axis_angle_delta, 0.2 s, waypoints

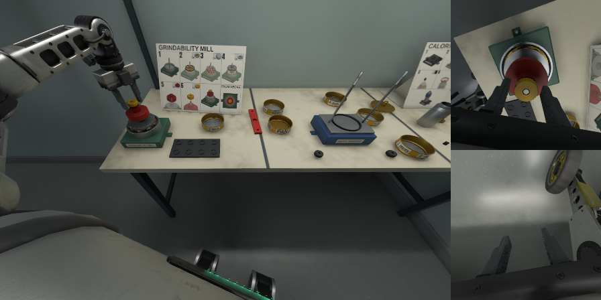R 94 -328 488, 18 11 -98, -50 87 0, 50. L 466 510 968, -1 0 -100, 98 -19 -1, 50. Base. Camera 113 25 1273, 61 21 -76, 33 -94 0

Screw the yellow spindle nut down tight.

right rotation: 0.58 -0.81 -0.07 0.6
left position: 0.0 0.0 0.0; rotation: 0.00 0.00 1.00 27.2
base: 0.0 0.0 0.0
